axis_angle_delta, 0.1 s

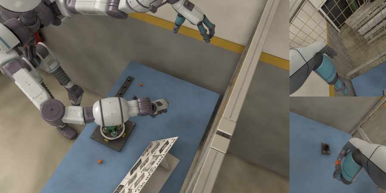R 877 94 59, 2 1 -100, 38 92 1, 4, tips 24 40 133, 27 72 135, 9 55 80. L 952 187 669, 7 17 -98, -98 -15 -10, 119, tips 21 14 152, 30 -130 154, 6 -130 154. Camera 1253 -597 1458, -31 45 -84, 83 56 -1

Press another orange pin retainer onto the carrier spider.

right position: -2.8 -4.9 1.3; rotation: 0.28 0.94 0.19 0.8; gripper: 0.0; thumb: 0.2 0.8 -0.3; index: 0.1 -0.7 -0.3; middle: 0.0 0.1 -0.1
left position: 0.0 0.1 -0.1; rotation: -0.16 0.80 0.57 0.1
